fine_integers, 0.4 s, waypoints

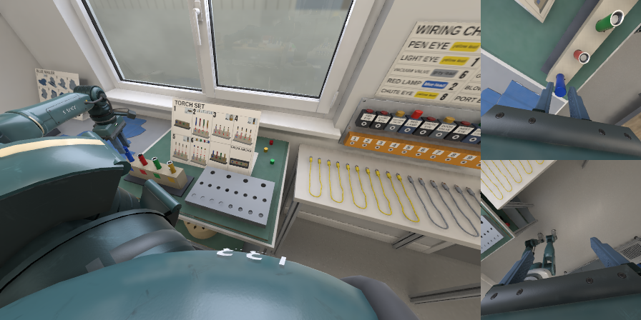R 380 -336 500, 0 0 -100, 0 -100 0, 110. L 201 728 174, -1 0 -100, -73 -68 1, 29. Base. Head 38 44. Camera 94 50 588, 57 44 -70, 61 -79 0
38037,-33635,50035,31410,-20,12,11000,20091,72812,17408,28757,-12443,-147,2925,0,0,0,6590,7690

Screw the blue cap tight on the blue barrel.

38056,-33634,49875,31413,-30,4,11000,20056,72914,17299,31352,1419,-143,2925,-18,36,5,6567,7684
